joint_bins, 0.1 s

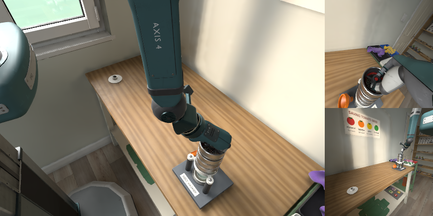R joints 28 57 116 -34 30, 531 -222 235, 25 20 -95, 62 -79 -1, 9, tips 15 30 124, 15 64 125, 6 44 67. Torso joints 938. Camera 259 -436 718, 30 62 -72, 90 -43 0

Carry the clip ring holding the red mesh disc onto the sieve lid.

128 127 128 128 128 0 129 129 128 128 127 128 128 128 128 128
